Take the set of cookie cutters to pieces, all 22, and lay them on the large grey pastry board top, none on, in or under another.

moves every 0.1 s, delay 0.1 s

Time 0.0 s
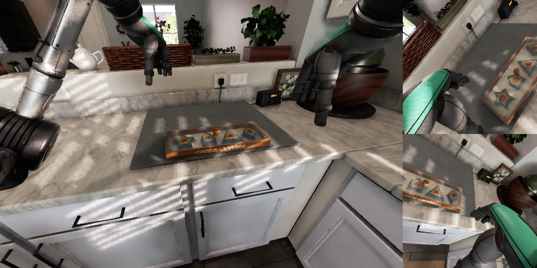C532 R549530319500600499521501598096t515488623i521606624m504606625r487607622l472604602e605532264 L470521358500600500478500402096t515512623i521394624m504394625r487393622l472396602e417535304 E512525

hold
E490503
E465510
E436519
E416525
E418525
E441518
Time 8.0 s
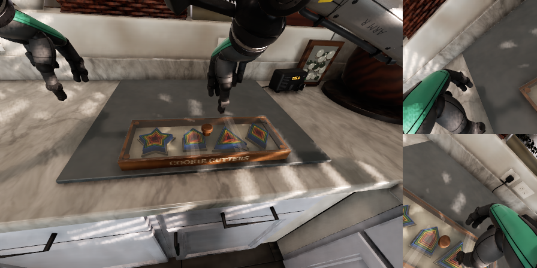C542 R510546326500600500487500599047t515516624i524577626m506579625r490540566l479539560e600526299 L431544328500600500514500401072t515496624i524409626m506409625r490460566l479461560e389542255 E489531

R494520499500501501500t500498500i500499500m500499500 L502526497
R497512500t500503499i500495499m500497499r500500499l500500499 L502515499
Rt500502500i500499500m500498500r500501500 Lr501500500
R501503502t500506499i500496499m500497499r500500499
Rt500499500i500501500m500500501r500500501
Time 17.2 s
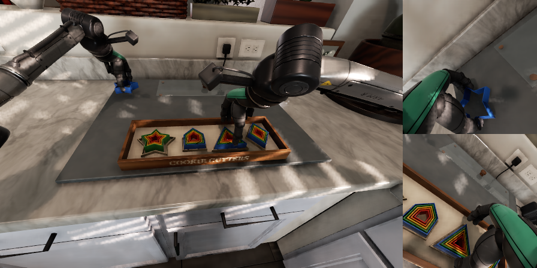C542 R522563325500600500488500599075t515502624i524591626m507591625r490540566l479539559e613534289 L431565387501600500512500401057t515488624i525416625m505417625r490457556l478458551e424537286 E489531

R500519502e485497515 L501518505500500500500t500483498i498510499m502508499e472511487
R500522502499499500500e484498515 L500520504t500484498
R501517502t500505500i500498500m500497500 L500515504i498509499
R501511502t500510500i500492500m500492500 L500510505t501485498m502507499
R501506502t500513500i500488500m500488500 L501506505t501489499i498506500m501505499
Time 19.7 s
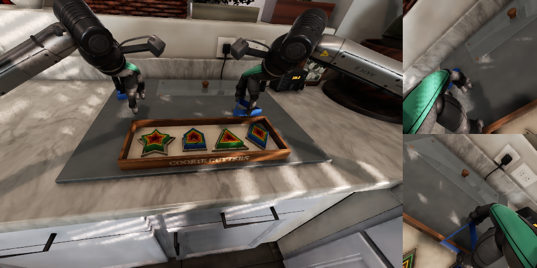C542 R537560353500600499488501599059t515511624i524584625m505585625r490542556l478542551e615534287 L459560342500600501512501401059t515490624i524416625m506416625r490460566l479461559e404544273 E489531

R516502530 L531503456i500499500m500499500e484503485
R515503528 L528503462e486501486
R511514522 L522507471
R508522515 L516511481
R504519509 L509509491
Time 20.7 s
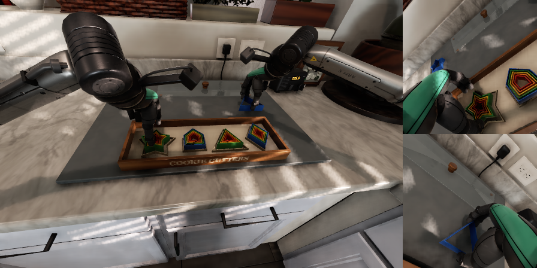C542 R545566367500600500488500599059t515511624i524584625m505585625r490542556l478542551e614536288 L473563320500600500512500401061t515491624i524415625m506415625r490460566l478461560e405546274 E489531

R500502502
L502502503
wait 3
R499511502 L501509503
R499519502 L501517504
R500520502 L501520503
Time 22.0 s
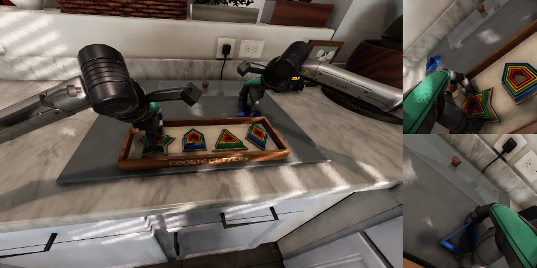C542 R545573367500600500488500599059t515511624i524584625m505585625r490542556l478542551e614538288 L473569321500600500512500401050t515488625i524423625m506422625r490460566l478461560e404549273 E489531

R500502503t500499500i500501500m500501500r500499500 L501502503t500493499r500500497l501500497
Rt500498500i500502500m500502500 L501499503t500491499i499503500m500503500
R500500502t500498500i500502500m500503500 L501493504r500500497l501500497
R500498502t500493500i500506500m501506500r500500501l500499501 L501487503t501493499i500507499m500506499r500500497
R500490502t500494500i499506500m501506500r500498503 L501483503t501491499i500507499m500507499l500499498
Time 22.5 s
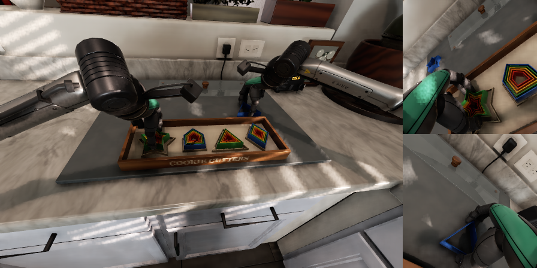C542 R545572366500600500488500599067t515507624i525588625m505589625r490542556l478542551e614538288 L473566320500600500512500401049t515485624i524421625m506421625r490460562l479461556e405548273 E489531

R499483500i499503500m501503500r500499506l501498505 L500483504t501489499i499507499r500499498l500499498
R496477494i499500500m500499500r500499504l501499504 L494486510t501488499m500506499r500499498
R491476485m500498500r500500503l501498504 L485491518t501486498i499507499r500499498l500499498
R484484472r500500502l501499503 L473495530
R478493462t500503500i500497500m500498500r500500505l500500504 L464497538t501486498i499508499m501506498r500499498l500499498e469497471
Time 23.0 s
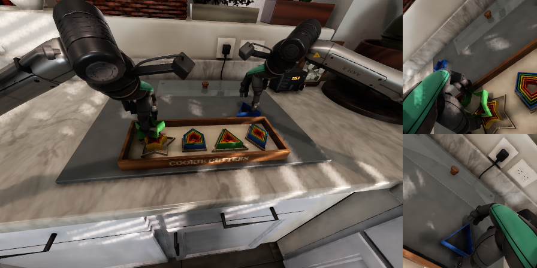C542 R541562360500600500488500599074t515502624i524591625m506591625r490540562l479539557e614535288 L467560327500600500512500401047t515484624i525423625m505423625r490459559l479459553e404545273 E489531

R476500458t500505500i500495500m500495500r500500504e496490504 L459499543e470498471
R476502457 L458501544e473499473
R476502457t500504500i500499500m500498500 L458501544r499499498l500499499
R477503458t501509500i500496500m500496500r500501498l501500498 L458502543
R478503461t500502500i500499500m500499500r500501500l501500500 L461501541
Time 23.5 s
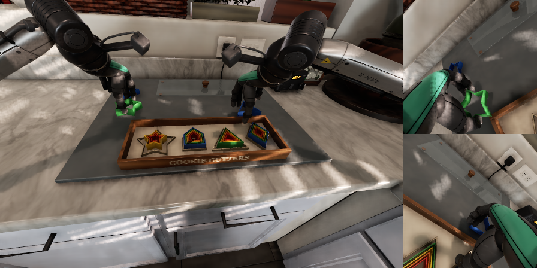C542 R530560339500600500488500599064t515508624i524587625m506587625r490540566l478539560e616533286 L448559345500600499512499401046t515484624i525423625m506423625r490458557l478458551e400543269 E489531

R480504465t500499500r500500501 L466504537
R485507474r500500501 L475513529
R490511483 L482522521
R496510492 L491519512
hold
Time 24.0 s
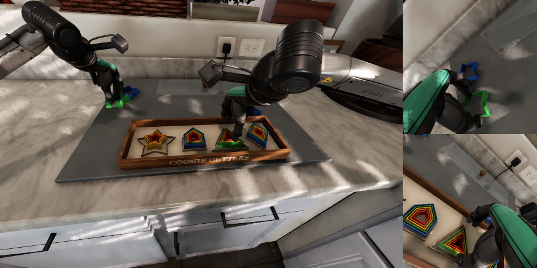C542 R522563324501600500488500599062t515508624i524586625m506586625r490541566l479539559e613533289 L434564359500600499512499401046t515484624i525423625m506423625r490457556l478458551e401544270 E489531

R501502501
L501502503
R500504502 L501504503
R500511503 L501511503
R501518504 L501518503
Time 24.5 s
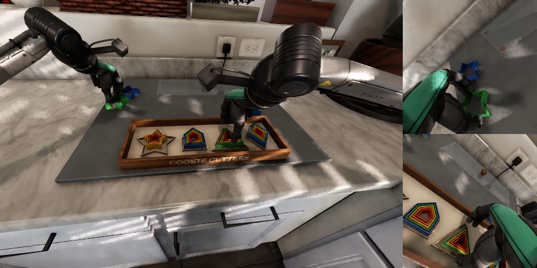C542 R521564324501600500488500599062t515508624i524586625m506586625r490541566l479539559e613533289 L434566359500600500512500401046t515484624i525423625m506423625r490457556l478458551e400546269 E489531

R502520503 L501519503
R501516503500500501500t500503500i500497500m500497500 L501514503
R501511502t500509500i500492500m500492500 L501510503
R501506502t500512500i500488500m500488500 L501507503t500489498i498506499m501505499
Rt500501500i500499500m500499500 Lt500496500i499502500m500501500
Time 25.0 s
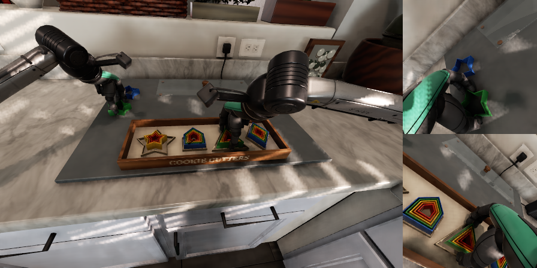C542 R522570324500600500488500599053t515513624i524581625m506582625r490541566l479539559e614535288 L434571359500600500512500401046t515484624i525423625m506423625r490457556l478458551e400548268 E489531

Rt500505500i499500500m500499500r500500499l500500499 L500504503t500501500i500499500m500499500
R501502502t501511499i499498500m500497499r500500497l500500497 L500503503t500501500i500499500m500499500
R501499502t501514498i499495499m500495499 Lt500502500i500498500m500498500
R501493503i500494499r500500497 L501502503t500502500i500498500m500497500
R500488503t501514498i499491499m501491499r500500497l501500498 L501499503t500506500i500494500m500494500r500501501l500501501
R500485502i499490499l501501498 L501490503t500505500i499494500m501494500r500503503l500500503e485492484
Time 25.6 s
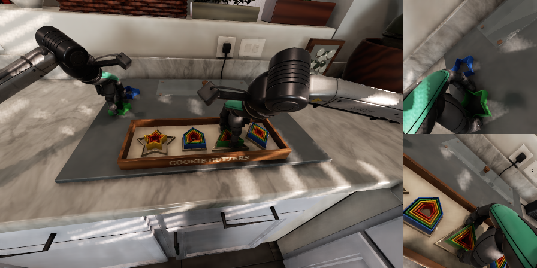C542 R522568324500600500488500599047t515517624i524579625m505579625r490540563l479539557e614535288 L434571359500600500512500401052t515487624i525420625m505420625r490457556l478458551e400548268 E489531

R501484503t500513498m501491498r500500497l500501498 L502481502t500503500i499497500m501497500r500502506l500501504
R501487508r500500497l500500498 L509475495l501502506
R501492516 L517477487
R500495528i498493499m501493498r500501497l500500498 L528483476r500500502l500501502
R499498537 L538493467t500496500i500503500m500502500r500500504l501501502
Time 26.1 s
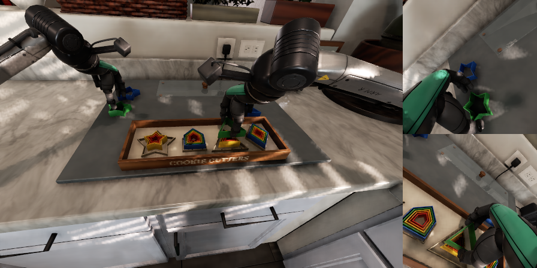C542 R522561327500600500488500599046t515517624i525577625m505577625r490540559l479540554e612533290 L437562356500600500512500401061t515491624i524415625m506415625r490460562l478460557e400545270 E489531

R498500541 L543500462t500495500i500505500m500505500
R498501542t501515498r499501499l500501499 L544502461t500495500i500505500
R499502542 L544502461t500499500i500501500m500500501l500500501e487500486
R499502541 L544502461t500495500i499503500m500502500r500500499l500500499e489498489
R499502538r500501499l500501499 L541502464t500499500i500501500r501500500l500500501
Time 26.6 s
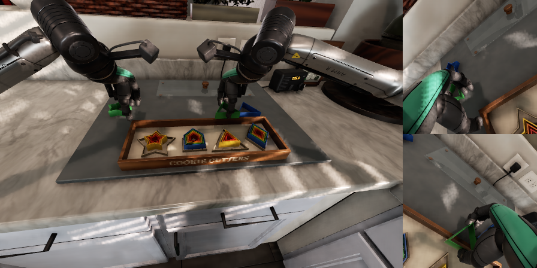C542 R521560348500600499488501599046t515517624i525578625m505578625r490542557l478541552e605534296 L459560334500600501512501401052t515486624i524420625m506419625r490460566l479461559e401545270 E489531

R499504534 L536503468499499499500t500496500i500503500r500500499l501500500
R499514527e481495513 L528506477t500501500i500499500m500501500r500500501l500500501
R499522520 L520510485i500499500
R500518511 L511509494i500499500
R500509505 L505504499
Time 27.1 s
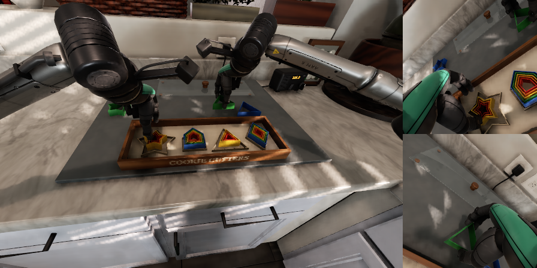C542 R520564361500600499488501599046t515517624i525578625m505578625r490543556l478542551e601534299 L473561321500600501513501401048t515484624i524421625m506421625r490460566l479461560e405545274 E489531

hold
hold
R501502502
hold
R501507502 L501506504499501500500
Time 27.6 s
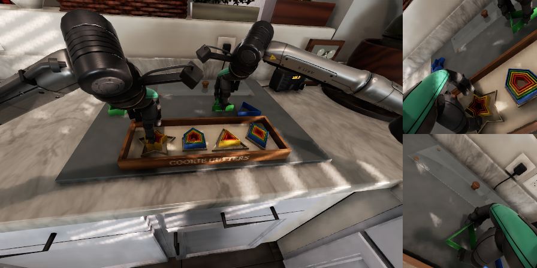C542 R520566362500600500488500599046t515517624i525578625m505578625r490543556l478542551e602535299 L474562320500600500513500401049t515485624i524421625m506421625r490460566l478461560e406546274 E489531

R500515502 L501514504
R500519502 L501519503
R500516502 L501518503500501500500
R501511502 L501513503t500494500i500505500m500505500
R501508502 Lt500489500i500511500m500511500
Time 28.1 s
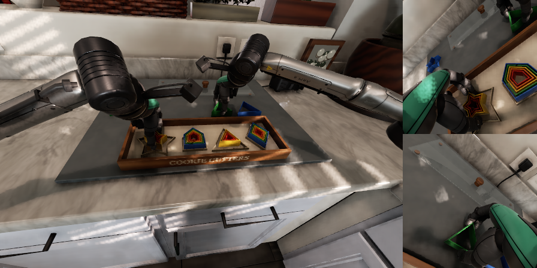C542 R520572362500600500488500599046t515517624i525578625m505578625r490543556l478542551e602537298 L473569320500600500511500401048t515485624i524422625m506422625r490460566l478461560e405549273 E489531

Rt501507499i499496499m500497499 L502504502t500499500i500512500m500512500
Rt500501500i500499500m500499500 Lt501496499i500499500m500499500r500500499l500500499
Rt500499500i500501500m500501500 L501504504t501491498i499498499m500497499r500500497l501500497
Rt500498500i500502500m500502500 L501501504t502485497i499499499m500499498
R500501502t500498500i500503500m500503500 L501496504t502486498i499503499r500500497l501499497
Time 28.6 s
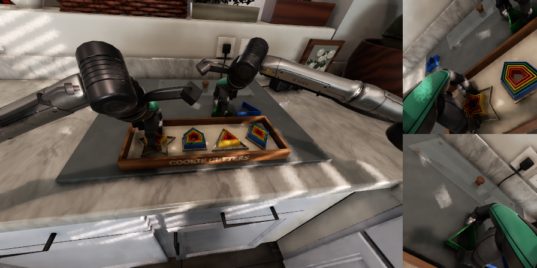C542 R520573362500600500488500599050t515515624i525579625m505579625r490543556l478542551e602537298 L474569320500600500511500401039t514481624i523427625m506427624r490460564l479461558e405549273 E489531

R500500503t500497500i500503500m500503500 L501491504t501486498i500506499m500505499r500500497l501499497
R500494502t500494500i499506500m501507500r500500503l500498503 L501486503i499509499m500508499r500500497e482490485
R501486501i499504500m501505500r500499504l500499503 L501483502r500500497l500500498
R501479496m501502500r500498507l501498506 L497483502t500492499i499506499m500506499r500500497l500500498
R501476488t500499500i499500500l501499503 L491488502t500493499i499504499m500504499l500500498
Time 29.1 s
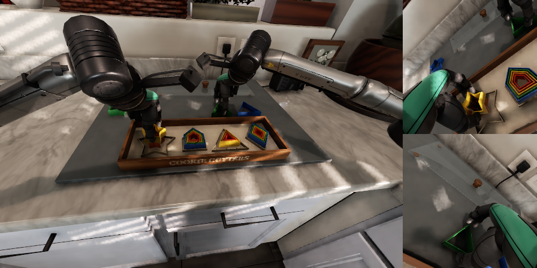C542 R520568362500600500488500599061t515509624i525585625m506586625r490542559l478541553e602536298 L473562320500600500511500401036t515478624i524428625m506428625r490460560l479460554e405546274 E489531

R501480475r500500504l500500503 L480493503m500503499r500499497l500499498
R502489461r500500502l500500502 L469496502l500499498
R503497453t500505500i500495500m500495500r500500503l501499503 L462498501
R503501450 L460500500
R503503452 L462501501r499498499l500499499
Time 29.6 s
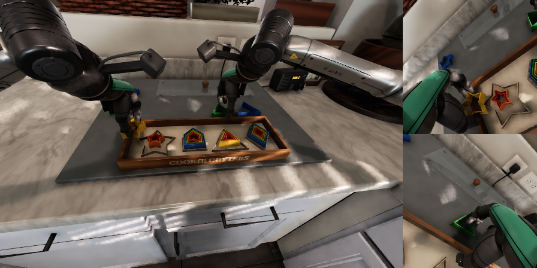C542 R521560344500600501488499599057t515511625i524582625m506582625r490541565l479539559e607533294 L459559320500600500511500401037t515479624i524428625m506428625r490459557l479459551e397545266 E489531

R503504456t500504500i500498500 L465501502499499500500t501490498i499505499m501504499
R503506465t500501500 L471507503t501489498m501505499
R502510475t500504500i500497500m500498500 L479518503t501490499m500504499
R501511485t500499500i499500500m500499500 L487521502t500492499i499504500r500499500e477498453
Rt500499500i500501500 L495514503
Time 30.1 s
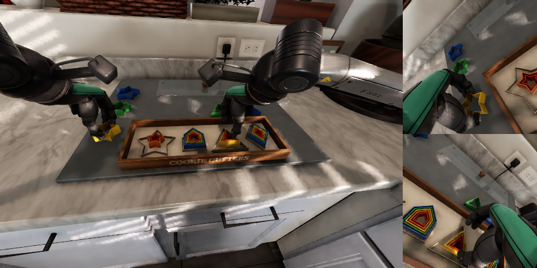C542 R522563324500600501488499599048t515516625i524578625m506579625r490541566l479539559e613533289 L444564319500600499512499401036t515479624i524427625m506428625r490457556l478458551e387547251 E489531

R501504500m500501500
hold
hold
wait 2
L500501503
hold
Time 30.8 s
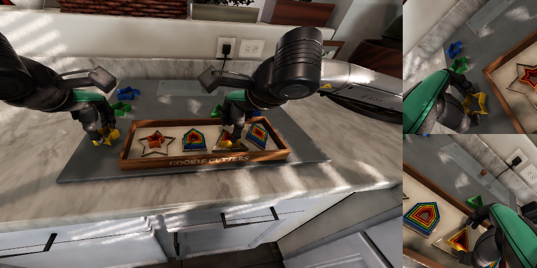C542 R522564324500600500488500599051t515514625i524580625m506580625r490541566l479539559e613534289 L443565319500600500512500401036t514479624i524427625m506428625r490457556l478458551e387547251 E489531

hold
hold
R501510504 L501510502500500499500
R501518505499501500500 L501518502
R501520504 L501520502
R500516503t500503500i500497500m500497500 L501514503
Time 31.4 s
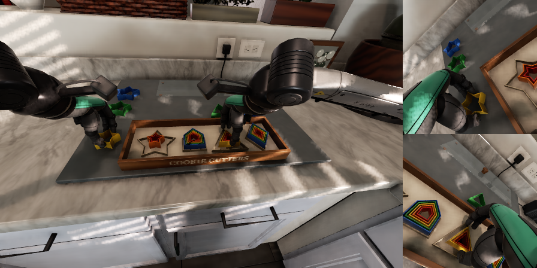C542 R522568324500600500489500599051t515514625i524580625m506580625r490541566l479539559e613535289 L443569319500600500512500401036t514479624i524427625m506428625r490457556l478458551e386548249 E489531

R501511502t500509500i500492500m500492500 L501509503
R501507502t500512500i500488500m500488500 L501506503t500494499i499504499m501503499
Rt500502500i500498500m500498500 Lt500498500i500501500m500501500
R501504503t500506499i499500500m500500499r500500499l500500499 L501504503t500501500i500499500m500499500
R501503503t501512497i499498499m500499498r500500497l500500498 Lt500501500i500498500m500499500
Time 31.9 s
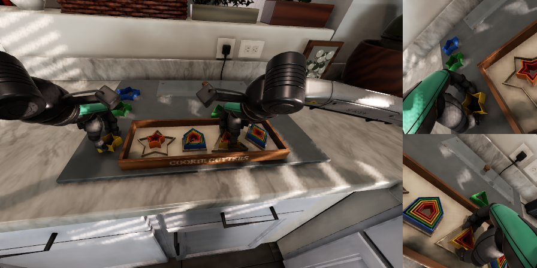C542 R521570325500600500489500599040t515518625i524573626m506573625r490541566l479539559e613536289 L443572319500600500512500401037t514479624i524427625m506427625r490457556l478458551e386549249 E489531

R501499503t501516497i499495499m500495498l501500497 L501503504t500502500i500498500m500498500
R501493502t501513498i499494499m500494499r500500497 L501501503t500502500i500497500m500497500
R501488502t501512498i499492499m500492499r500500497l501501497 L501497503t500505500i500495500m500495500r500501501l500501501
R501485502 L501490503t501504500r500500503
R500484503i499492498r500500497l500500498e481484518 L502482503i500498500r500502506l501502505
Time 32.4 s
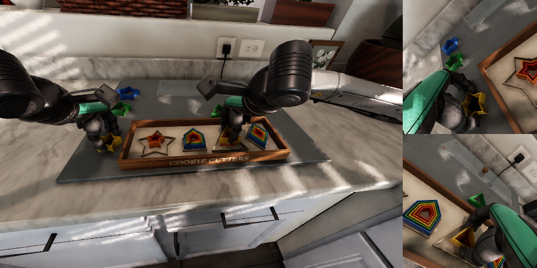C542 R522566324500600500489500599036t515522624i524573625m506573625r490540562l479539555e613535289 L443571319500600500512500401046t514483624i524422625m506423625r490457557l478459551e386549248 E489531

R495487511t500513497r500500497l500500498 L509476503r500501503l501501504
R490492521 L517476503m501500500r500503504l501502504
R481496535i499493499r500501497l500501498 L528483504r500502504l500501504
R474498546 L537493504t500497500i500503500m500502500r500501505l500500504e503494506
R470500551 L542499504t500495500i500505500m500504500e505496508
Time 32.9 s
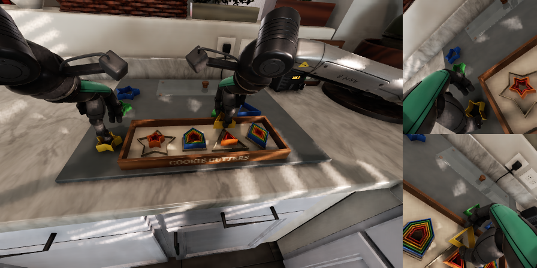C542 R516560334500600499489501599035t515522624i524572625m505572625r490541558l479540552e608532294 L451560319500600500512500401049t515485624i524421625m506421625r490461564l478461557e390546257 E489531

R470501552r499501499l500501499 L542501504t500495500i500505500m500504500e506497509
R473502548501499501500 L539502504t500499500i499501500m500500501
R476503543 L535502503t500495499i499503499m500502500r500500499l501500499
R481512534t501513498m501493498r500501499l500501499 L527505503t500499500i500501500m500502500r500499500l501500500
R487522524 L519509503t500497500i500502500
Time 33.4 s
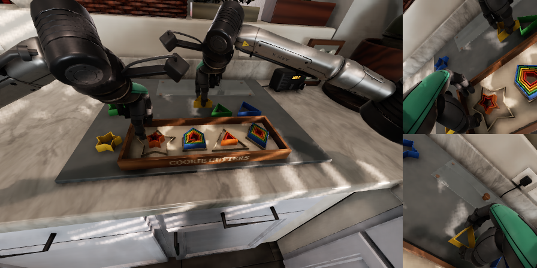C542 R502560357500600499488501599035t515522624i524572625m505572625r490542557l478541551e590531305 L470560319500600500512500401038t515479624i523427625m506425625r490460566l479461559e402544271 E489531

R494519513 L510509502t500493499i500504500m500504499r500499498l500500499
R498509506 Lt500501500i500499500m500501500r500501500l500500501
L502501502i500499500r500501501
hold
hold
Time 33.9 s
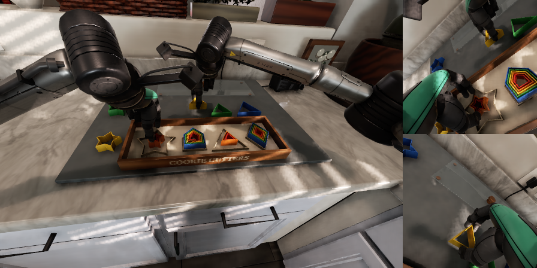C542 R499566361500600500488500599035t515522624i524572625m506572625r490543556l478542550e586533307 L473562319500600500512500401036t515478624i524427625m506428625r490460566l479461560e405546274 E489531

Lm500499500
R501507502 L501506504
R501515502 L501514505500501500500
R501519502 L501518504
R500517502 L501518503
